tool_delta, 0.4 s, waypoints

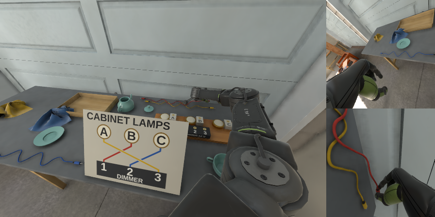R 332 503 719, 72 69 7, -1 -9 100, 1, tips 13 35 125, 16 57 126, 6 44 64, -10 41 57, -22 41 52. L -592 236 -12, 0 100 0, 64 0 -76, 14, tips 15 -26 124, 15 -67 125, 6 -43 74, -10 -40 66, -21 -39 60. Base. Head -40 39. Camera 558, 0 63 78, 100 0 0

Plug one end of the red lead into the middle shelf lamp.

R467435476501514506499t502513496i502488496m500500500r500501499l500500500 L500500500500500500501t500500500i499500500m500500499r500500499l500500499 B500500500
